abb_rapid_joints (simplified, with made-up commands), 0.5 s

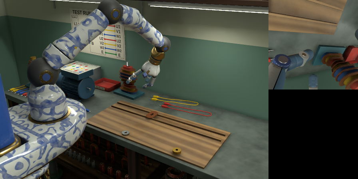R joints 25 50 8 80 21 62 -106, 581 -81 137, 1 44 -90, 28 86 43, 80, tips 0 -8 147, 71 41 147, -47 27 147. Torso joints 587. Base. Camera -528 -857 693, 73 55 -39, 59 -81 -3
MoveAbsJ [25.2,49.6,7.9,79.7,21.4,61.6,-105.5], v10, fine, tool0;
g_MoveTo 80.3;
Set_thumb [0.0,-8.1,146.7];
Set_index [71.4,41.1,146.8];
Set_middle [-46.7,26.9,146.8];
Set_torso [586.6];
Set_base [0.0,0.0,0.0];

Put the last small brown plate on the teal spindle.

MoveAbsJ [35.4,53.7,7.7,81.7,17.1,59.0,-128.7], v300, fine, tool0;
g_MoveTo 80.2;
Set_thumb [0.0,-8.0,146.7];
Set_index [71.3,41.1,146.9];
Set_middle [-46.5,27.1,147.4];
Set_base [0.0,-0.1,0.0];
